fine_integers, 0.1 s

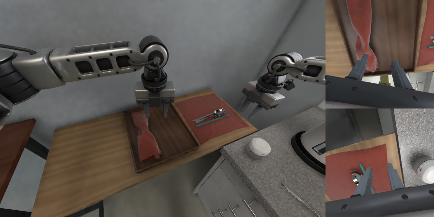R 433 -388 77, -2 5 -100, -97 -26 0, 32. L 409 -10 131, 0 0 -100, -5 -100 0, 50. Base. Head -5 45. Camera 121 -7 446, 71 -6 -71, -9 -100 0
43269,-38820,7692,-24644,18985,680,3231,40925,-960,13102,-31396,727,-27,5021,0,0,0,-876,7845

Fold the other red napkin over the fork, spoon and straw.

44625,-37131,7692,-25060,18449,690,3231,40938,-871,13000,-31403,729,-20,5021,173,-1,-314,-876,7848
